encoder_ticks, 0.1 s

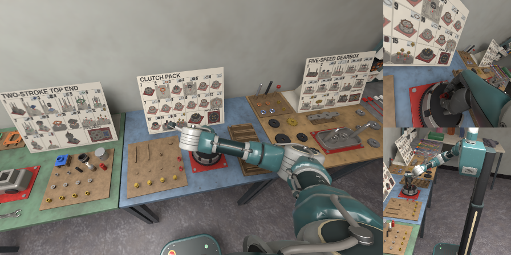R joints 41 35 -70 105 10 -101 106, 505 -142 891, 5 -4 -100, 70 -71 6, 5, tips 15 32 125, 16 59 126, 6 44 68, -10 41 60, -21 40 55. Torso joints 815. Base. Head -11 53. Camera 126 -18 1528, 59 -11 -80, -19 -98 0
2511,2450,1247,3245,2167,902,3250,5,15,32,125,16,59,126,6,44,68,-10,41,60,-21,40,55,815,0,0,2048,1923,2651

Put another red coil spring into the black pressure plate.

2507,2448,1245,3238,2163,908,3252,0,16,38,123,17,54,124,6,44,68,-10,41,60,-21,40,55,815,0,0,2048,1922,2650
